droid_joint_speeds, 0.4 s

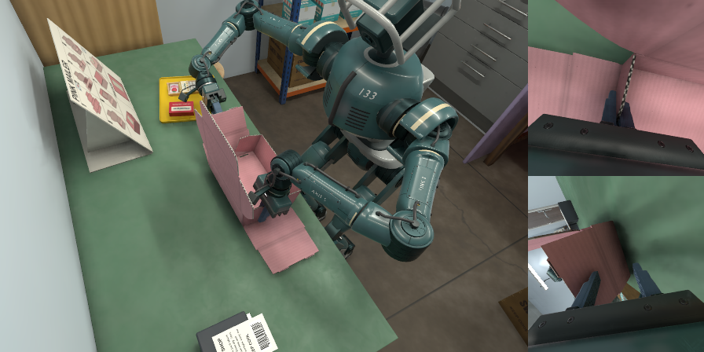R joints 82 79 -93 109 -32 53 -167, 411 -216 72, 9 88 -47, -14 -45 -88, 58. L joints 88 36 -92 111 74 -83 71, 462 107 17, 25 -3 -97, -8 -100 1, 2. Torso joints 261. Base. Camera 767 487 823, -38 -49 -79, -84 54 7

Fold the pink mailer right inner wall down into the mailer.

[0.29, -0.18, -0.18, 0.19, -0.20, -0.26, 0.12, 0.48, 0.01, 0.00, 0.00, 0.01, -0.01, -0.01, 0.01, 1.00, -0.002, 0.000, 0.000, 0.000]
